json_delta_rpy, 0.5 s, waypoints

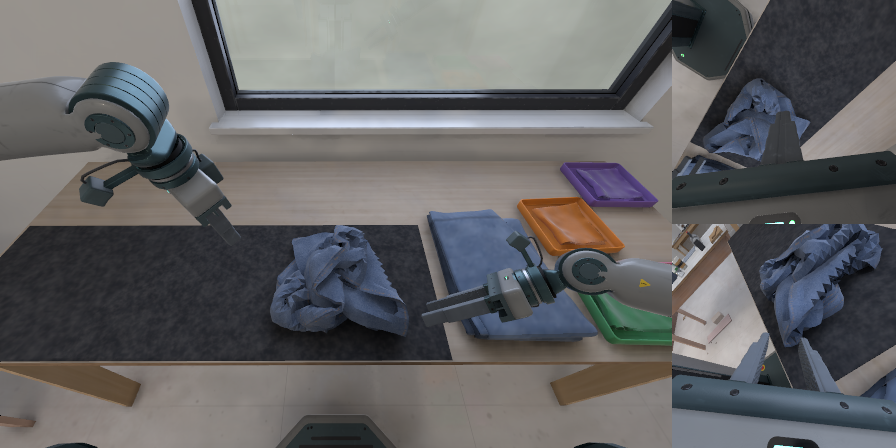R 368 -195 110, -1 80 -61, 67 -44 -59, 48. L 449 191 258, 13 -12 -98, 69 72 0, 0. Base. Head 0 49. Camera 132 -1 655, 66 0 -75, 0 -100 0

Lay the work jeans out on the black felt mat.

{"right": {"position": {"x": -0.5, "y": 26.8, "z": -31.0}, "rotation": {"roll": 0.5, "pitch": 0.1, "yaw": 0.0}, "grip": 0.47}, "left": {"position": {"x": -0.1, "y": 0.2, "z": 0.0}}, "base": {"forward": 0.0, "left": -0.1, "turn_left": 0.0}}
